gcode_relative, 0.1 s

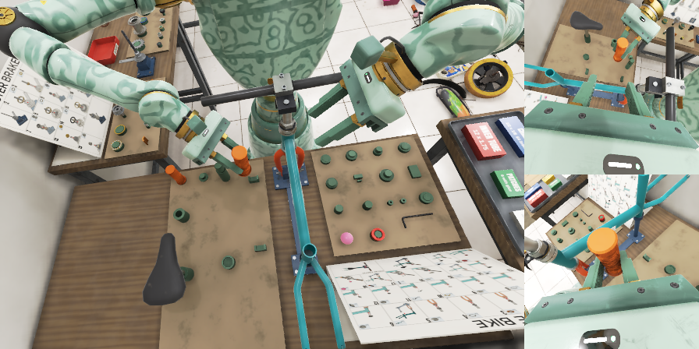R 470 -120 302, 40 64 -66, 84 -54 -1, 29. L 496 46 436, 0 -71 -71, -100 -1 0, 52. Base. Camera 746 -36 787, -44 -7 -90, 10 99 -13

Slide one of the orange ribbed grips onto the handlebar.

T1 G91 G1 X4.3 Y20.0 Z9.5 A0.9 B0.0 C3.9 S0.0
